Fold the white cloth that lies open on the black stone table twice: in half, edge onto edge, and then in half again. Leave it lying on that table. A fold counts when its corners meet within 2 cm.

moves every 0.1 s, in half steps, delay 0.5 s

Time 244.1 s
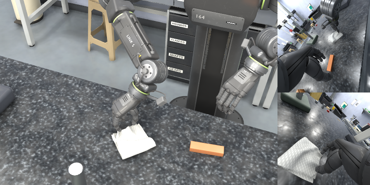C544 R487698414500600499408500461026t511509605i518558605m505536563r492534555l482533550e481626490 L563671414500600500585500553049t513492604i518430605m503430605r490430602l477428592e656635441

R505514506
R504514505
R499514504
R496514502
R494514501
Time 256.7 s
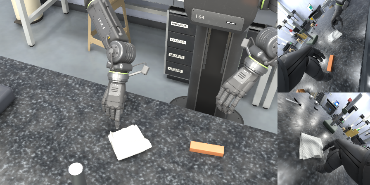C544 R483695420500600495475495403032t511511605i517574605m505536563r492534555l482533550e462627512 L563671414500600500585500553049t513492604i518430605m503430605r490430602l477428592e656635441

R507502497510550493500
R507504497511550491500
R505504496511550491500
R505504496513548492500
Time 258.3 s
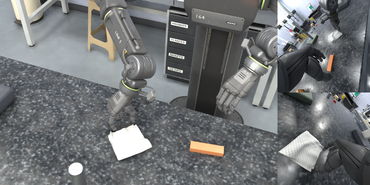C544 R487697418518598509410520461032t511511605i517574605m505536563r492534555l482533550e477627493 L563671414500600500585500553049t513492604i518430605m503430605r490430602l477428592e656635441

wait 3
R500504500497500500500
R500508497
R497512498
R494512495
R491514496499500502500
R491514496
R491514496
R491512496
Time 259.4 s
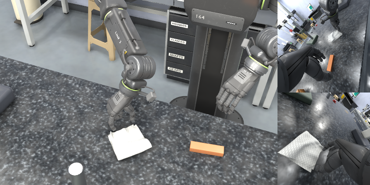C544 R486698417518598508410519460032t511511605i517574605m505536563r492534555l482533550e477628493 L563671414500600500585500553049t513492604i518430605m503430605r490430602l477428592e656635441

R492508497
R494506501
hold
hold
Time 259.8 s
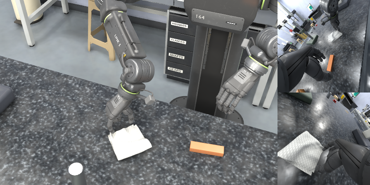C544 R485701416517598508410519460032t511511605i517574605m505536563r492534555l482533550e477630493 L563671414500600500585500553049t513492604i518430605m503430605r490430602l477428592e656635441

hold
hold
R500502503498500503500
R503504502496500509500
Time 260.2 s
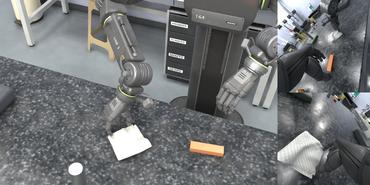C544 R484702416517598507410518460032t511511605i517574605m505536563r492534555l482533550e477631492 L563671414500600500585500553049t513492604i518430605m503430605r490430602l477428592e656635441

R503504502493500513500
R505502504494500515500
R502502504494500515500
R502502504494500515500
hold
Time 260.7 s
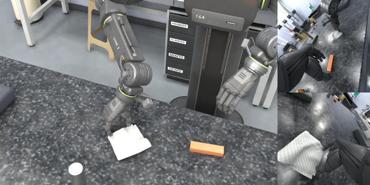C544 R483702416516598507410517460032t511511605i517574605m505536563r492534555l482533550e477631492 L563671414500600500585500553049t513492604i518430605m503430605r490430602l477428592e656635441

hold
hold
hold
R500500503
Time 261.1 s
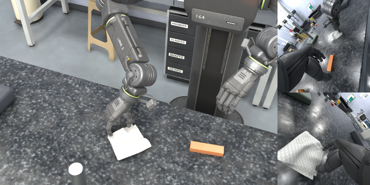C544 R484703416508600503409509460032t511511605i517574605m505536563r492534555l482533550e478630492 L563671414500600500585500553049t513492604i518430605m503430605r490430602l477428592e656635441

R500502503
hold
hold
hold
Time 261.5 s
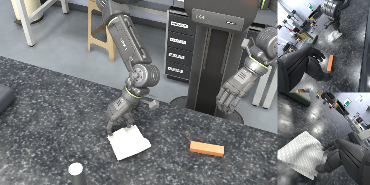C544 R484703416505600502409505460032t511511605i517574605m505536563r492534555l482533550e478630491 L563671414500600500585500553049t513492604i518430605m503430605r490430602l477428592e656635441

R499502502
hold
hold
R500502503
hold
hold
Rt498488500
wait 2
Rt500496499
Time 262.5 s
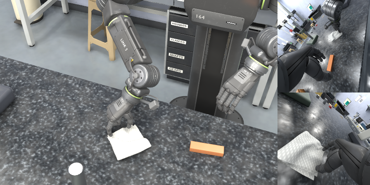C544 R484704416504600502409505460032t511511605i517574605m505536563r492534555l482533550e479630491 L563671414500600500585500553049t513492604i518430605m503430605r490430602l477428592e656635441

hold
hold
hold
hold
hold
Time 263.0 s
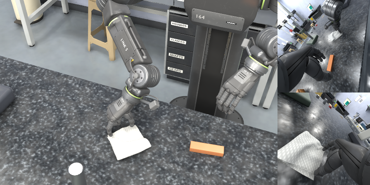C544 R484704416504600502409505460043t510499605i517574605m505536563r492534555l482533550e479630491 L563671414500600500585500553049t513492604i518430605m503430605r490430602l477428592e656635441

R500504503496500505500
R500508503495500511500
hold
hold
R502504501
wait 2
Rt499495500
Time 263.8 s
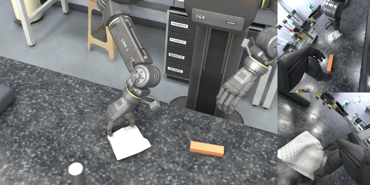C544 R484704416501600500408501460043t510499604i517574605m505536563r492534555l482533550e479630491 L563671414500600500585500553049t513492604i518430605m503430605r490430602l477428592e656635441

hold
Rt499495500
Rt499497499
hold
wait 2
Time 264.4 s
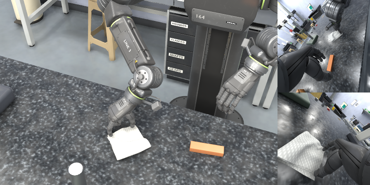C544 R484704416499600499408499460046t509497604i517574605m505536563r492534555l482533550e479630491 L563671414500600500585500553049t513492604i518430605m503430605r490430602l477428592e656635441

hold
hold
R498502503503500492500
R496500502506500485500
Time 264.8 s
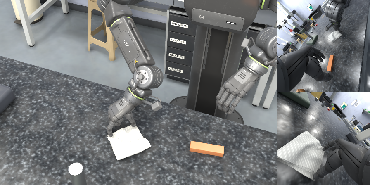C544 R484704416499600499408499460050t508493604i517574605m505536563r492534555l482533550e479630491 L563671414500600500585500553049t513492604i518430605m503430605r490430602l477428592e656635441

R494498501510500475500
R494496501512498469500
R494498501510498475500
hold
R500502503503500492500
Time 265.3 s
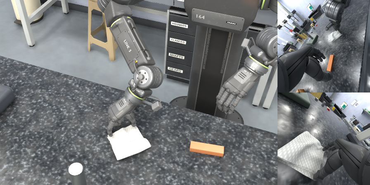C544 R484704416499600499408499460050t508493603i517574605m505536563r492534555l482533550e479630491 L563671414500600500585500553049t513492604i518430605m503430605r490430602l477428592e656635441

hold
hold
R499500502500500500500
hold
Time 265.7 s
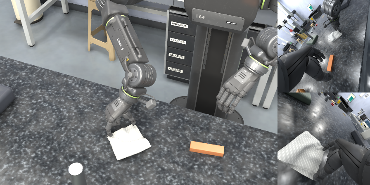C544 R483703416513599505410514460050t508493603i517574605m505536563r492534555l482533550e477631492 L563671414500600500585500553049t513492604i518430605m503430605r490430602l477428592e656635441

hold
R500500503
hold
Rt501502501
Rt503514502
hold
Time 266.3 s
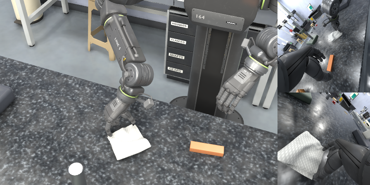C544 R483703415514599505410515460050t508493603i517573605m505536563r492534555l482533550e477631492 L563671414500600500585500553049t513492604i518430605m503430605r490430602l477428592e656635441

Rt502512501
Rt501509499
Rt501508499
hold
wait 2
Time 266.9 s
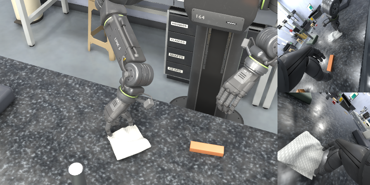C544 R483703415514599505410515460037t511505605i517574605m505536563r492534555l482533550e477631492 L563671414500600500585500553049t513492604i518430605m503430605r490430602l477428592e656635441

hold
R500498500505506489500
R497496498510512480500
R495494496512516469500
R495494496512516469500e512516487
